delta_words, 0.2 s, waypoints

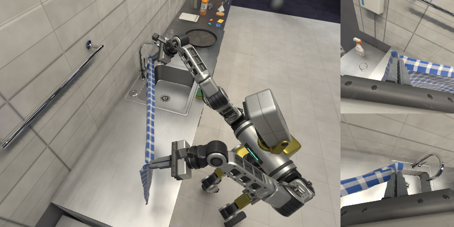R -60 604 848, -57 71 41, 10 -44 89, 3. L -31 607 271, -88 47 4, 2 -6 100, 3. Camera 1096, 3 78 63, 100 -3 0

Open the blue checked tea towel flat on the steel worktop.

R right 2 away 8 tipaway 1 cw 1 close 3 L up 1 near 11 tipnear 1 ccw 2 close 3
